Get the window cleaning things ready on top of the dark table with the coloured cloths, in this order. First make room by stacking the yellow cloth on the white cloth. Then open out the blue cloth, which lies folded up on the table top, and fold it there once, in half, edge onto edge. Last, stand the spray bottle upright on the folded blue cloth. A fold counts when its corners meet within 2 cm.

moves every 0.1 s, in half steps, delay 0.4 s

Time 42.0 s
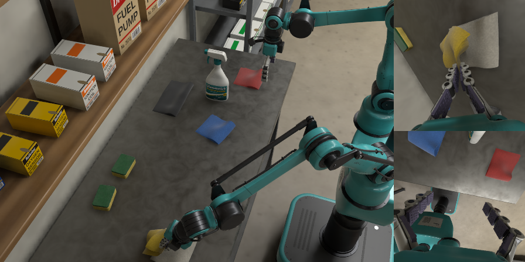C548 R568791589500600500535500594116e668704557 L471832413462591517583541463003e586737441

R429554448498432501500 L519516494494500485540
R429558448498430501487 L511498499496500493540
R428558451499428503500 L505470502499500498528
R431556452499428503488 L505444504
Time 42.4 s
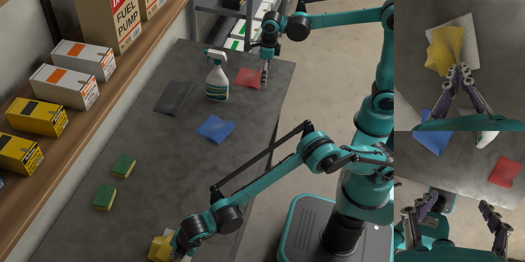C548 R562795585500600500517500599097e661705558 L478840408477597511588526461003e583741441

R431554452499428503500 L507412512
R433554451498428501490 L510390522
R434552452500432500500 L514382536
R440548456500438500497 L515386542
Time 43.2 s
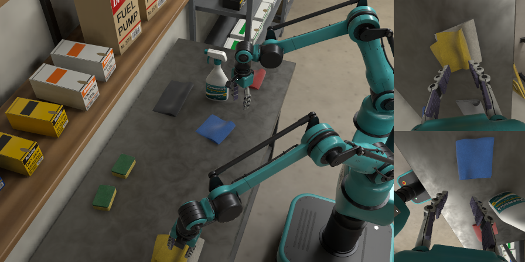C548 R537816567500600500436500577057e634716557 L481821411481598509589521460048e590730446

hold
hold
R503496501500500500500 L503496501
R504500502
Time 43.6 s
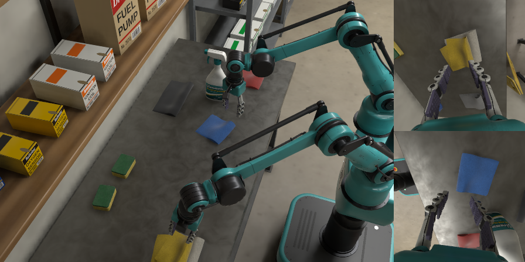C548 R531820563500600500422500563056e630719556 L482811415481598509589521460048e593727448

R502516503
R498536504
R494558506
R494572506500498500500
R496570505
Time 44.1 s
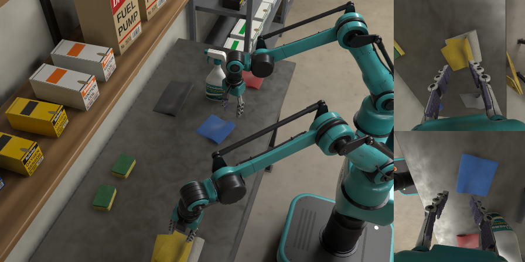C548 R531820563500600500422500563056e630719557 L482811415481598509589521460048e593727448

R499562503
R501548502
R502538503500500500460
R502522503500500500460
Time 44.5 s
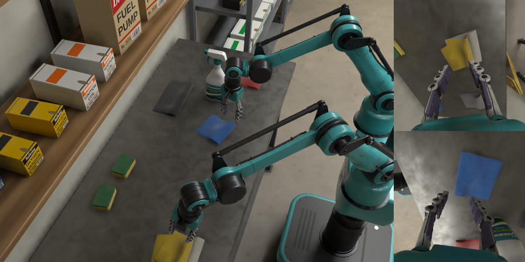C548 R530831564500600500422500563056e624723557 L482811415481598509589521460048e593727448

R502510503498500501460
R503500501498500501460
R503498501500500500479
hold
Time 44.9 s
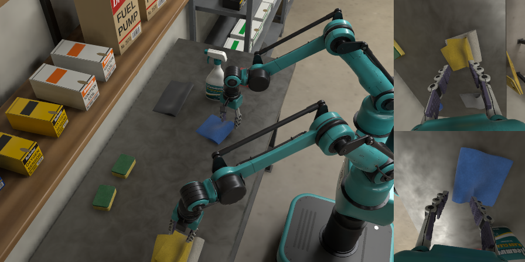C548 R529840564500600500422500562053e620727558 L482811415481598509589521460048e593727448

hold
hold
R502494499 L505496504
R499476498 L512494516505500497500
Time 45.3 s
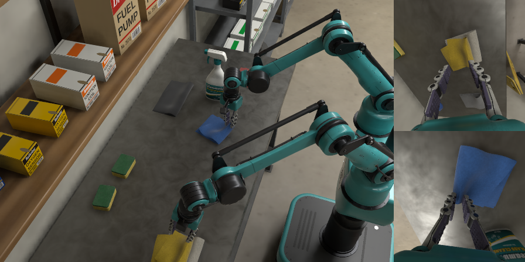C548 R529841564500600500422500562009e620727558 L482811415481598509589521460048e593727448

R495452496 L524490535510500494500
R492420493 L540486562518500487500
R487396489 L556484586527498482500
R484380488 L561480603532498479500
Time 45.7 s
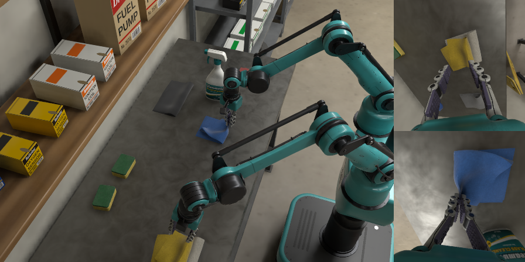C548 R529841564500600500422500562002e620727557 L482811416481598509589521460048e593727448

R483374487 L564478613536498478500
R490370483499508503500 L564474620537500477500
R496368481499516503500 L566474624539500476500
R504366475498524501500 L566474624539500476500
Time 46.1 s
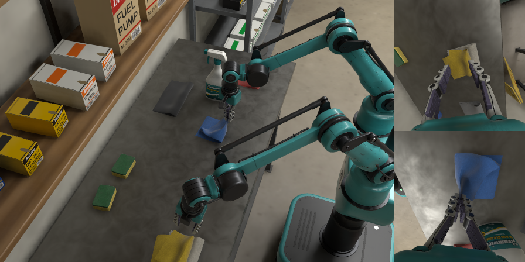C548 R527827562500600500422500562002e625722556 L489809427489597520591518463048e596724450

R509364472500528500500 L566476621538498474500
R512366468500532500500 L568476620538498474500
R515374471500538500500 L569474617539498476500
R517394477498556501500 L567474618537500477500
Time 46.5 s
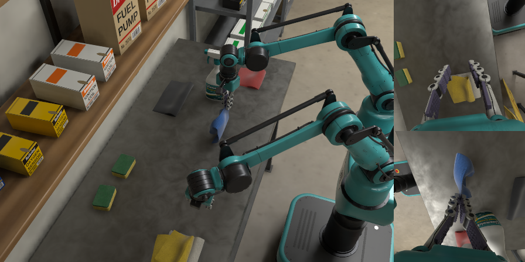C548 R525805559500600500425500567002e631718555 L500806447501591541594513467048e599721454

R519416485498574501500 L565476619537500477500
R518432492500586500500 L561480611534500478500
R521438493500590500500 L555484600531498482500
R526440492500590500500 L548488585527498487500
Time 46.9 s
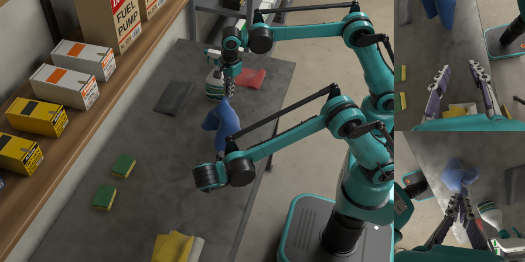C548 R526782554500600500441500581002e635715553 L512802468513579560596506471048e601718457

R527442491500590500500 L544490578525498491500
R529446490500590500500 L542492577524498493500
R529452490500590500500 L538494579522498494500
R526458492500590500500 L538494579522500494500
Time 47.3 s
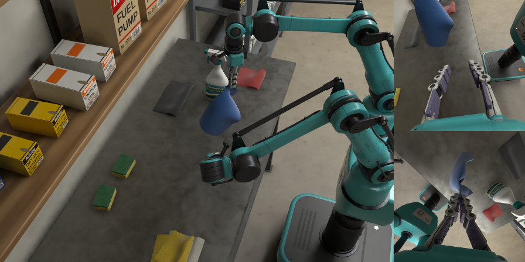C548 R529770552500600500488500599002e638714553 L522800487521564574596500472048e603716460

R523464492500590500500 L539494577522498494500
R521468493500590500500 L539494577522498494500
R524470493500590500500 L538496575520498495500
R524472493498588501500 L540496574520498495500
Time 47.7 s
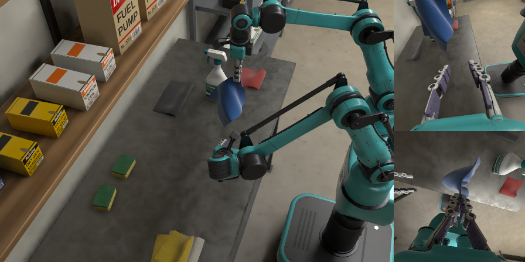C548 R534761550500600500541500591002e641712552 L529799500523552582596499473048e604715463

R522474494498582501500 L538496571520498495500
R518478495500564500500 L534494559518498495500
R512482498500544500500 L524494542511500496500
R508488498500524500500 L514496524508500498500
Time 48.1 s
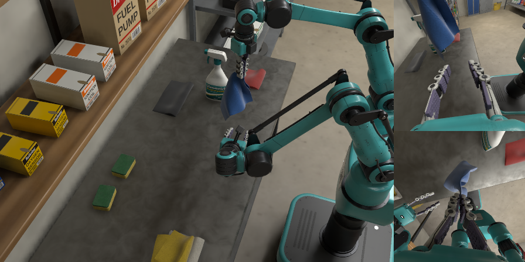C548 R538756549500600501583500556002e643711552 L535799514524541588597500474048e605715466

hold
hold
L503496501
hold
